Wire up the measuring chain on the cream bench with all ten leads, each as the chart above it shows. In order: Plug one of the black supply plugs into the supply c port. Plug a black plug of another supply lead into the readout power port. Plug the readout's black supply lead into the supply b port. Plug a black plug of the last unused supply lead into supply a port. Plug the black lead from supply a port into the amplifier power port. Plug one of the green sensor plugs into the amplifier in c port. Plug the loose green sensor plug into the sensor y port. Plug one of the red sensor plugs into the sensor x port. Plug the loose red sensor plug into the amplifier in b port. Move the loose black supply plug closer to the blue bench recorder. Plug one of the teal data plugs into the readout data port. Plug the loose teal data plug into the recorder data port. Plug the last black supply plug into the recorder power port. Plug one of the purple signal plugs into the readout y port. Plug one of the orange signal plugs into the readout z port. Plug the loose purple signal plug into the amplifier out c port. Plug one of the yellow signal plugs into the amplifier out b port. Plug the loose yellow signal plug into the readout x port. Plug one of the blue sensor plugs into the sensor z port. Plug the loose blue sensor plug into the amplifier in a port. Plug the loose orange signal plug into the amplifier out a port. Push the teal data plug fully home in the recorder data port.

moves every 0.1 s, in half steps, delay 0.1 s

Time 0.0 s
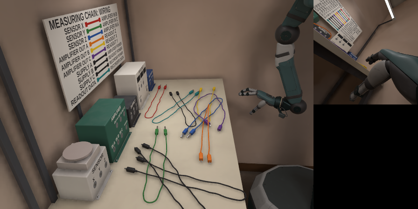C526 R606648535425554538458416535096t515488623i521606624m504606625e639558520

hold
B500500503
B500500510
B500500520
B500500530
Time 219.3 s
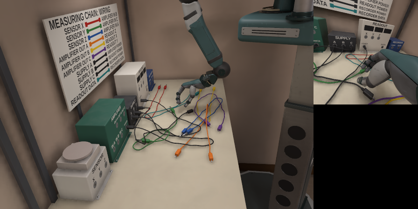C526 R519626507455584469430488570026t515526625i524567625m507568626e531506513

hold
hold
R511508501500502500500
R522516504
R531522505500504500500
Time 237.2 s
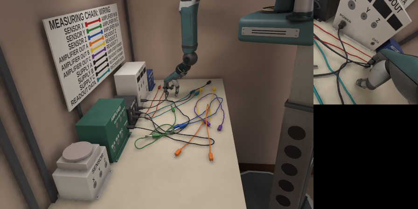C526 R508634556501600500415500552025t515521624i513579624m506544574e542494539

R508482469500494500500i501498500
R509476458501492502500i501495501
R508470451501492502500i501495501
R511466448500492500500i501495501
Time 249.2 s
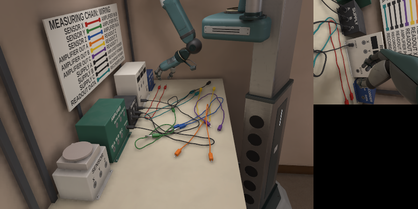C526 R500608553478584550403488478034t515523625i524572625m506572626e508483547

hold
hold
hold
hold
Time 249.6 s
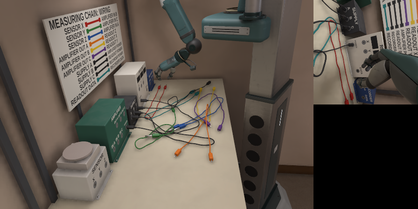C526 R500608553478584550403488478034t515523625i524572625m506572626e508483547

R498504473500492500500i500499500m500499500
R495508443500482500500
R491514417500474500500
R489518399500468500500
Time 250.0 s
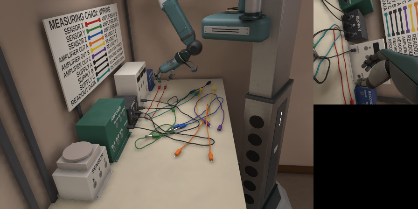C526 R498610542473584547406488467033t515523625i524571625m506571626e504486538

R485518386500462500500
R486518380500460500500
R487520376500462500500
R486518374497462500500
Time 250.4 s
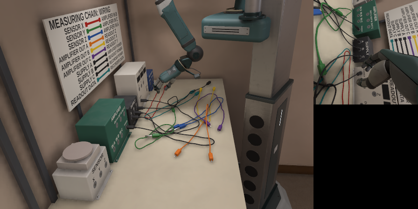C526 R495614517460584538420488442033t515523625i524571625m506571626e502490514

R486518374497464500500
R486518374499464498500
R487518376500466500500
R487518379498468501500
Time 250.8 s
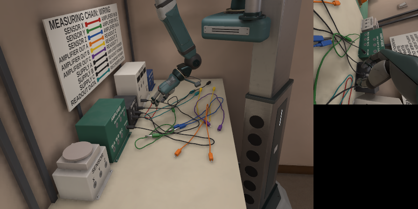C526 R491618490452584526438489422033t515523625i524571625m506571626e506491492

R488520380497472500500
R488522386499474498500
R491528404499480498500
R494532426499486498500
